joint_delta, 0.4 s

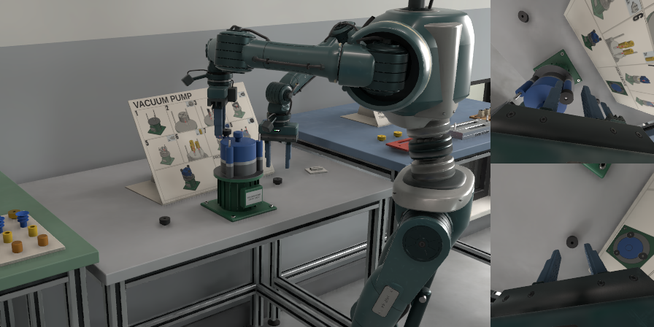R joints 86 41 -115 104 -101 64 -35, 420 -179 64, 0 -1 -100, 98 20 0, 46. L joints 94 10 -101 72 -83 82 78, 517 10 205, 0 0 -100, 27 -96 0, 36. Torso joints 459. Base. Camera -210 1540 655, 37 -87 -31, -92 -39 0

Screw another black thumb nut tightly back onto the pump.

R518488471496511481058500 L493448502445502502497499 T503 B500500500
